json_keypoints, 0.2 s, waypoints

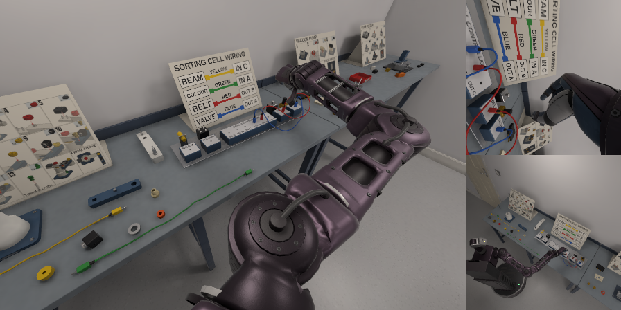R 143 -789 213, -12 -75 -65, 90 -35 25, 15, tips 12 20 105, 13 59 106, 5 36 62, -8 33 55, -18 33 50. Base. Head -68 44. Camera 79 -82 496, 27 -66 -70, -93 -38 0
{"arm": {"points": [156.9, -698.9, 290.2, 127.2, -783.2, 208.2, 158.9, -795.5, 216.9], "thumb": [12.2, 19.9, 104.6], "index": [12.6, 59.1, 105.7], "middle": [5.4, 36.2, 62.2], "ring": [-8.4, 33.5, 55.5], "little": [-18.0, 32.9, 49.9]}, "base": [0.0, 0.0, 0.000], "head": [-1.186, 0.768]}

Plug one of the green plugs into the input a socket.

{"arm": {"points": [156.6, -699.1, 290.3, 127.1, -783.2, 208.1, 158.8, -795.5, 216.8], "thumb": [12.1, 20.0, 104.6], "index": [12.1, 60.1, 105.3], "middle": [5.4, 36.0, 61.7], "ring": [-8.7, 33.4, 54.8], "little": [-17.6, 32.8, 49.5]}, "base": [15.2, 48.6, -0.013], "head": [-1.185, 0.768]}
